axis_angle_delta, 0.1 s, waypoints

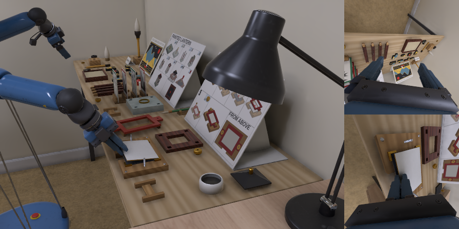R 499 -372 42, 60 6 -80, 79 8 60, 8. L 312 363 237, 35 59 -73, -23 81 54, 94. Base. Camera 444 -1344 541, 21 90 -37, 97 -23 -3

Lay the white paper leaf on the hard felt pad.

right position: 0.4 0.0 -0.2; rotation: -0.24 0.97 0.04 0.4; gripper: 3.5
left position: 0.2 0.0 0.0; rotation: -0.59 0.79 0.17 0.7
base: 0.0 0.0 0.0
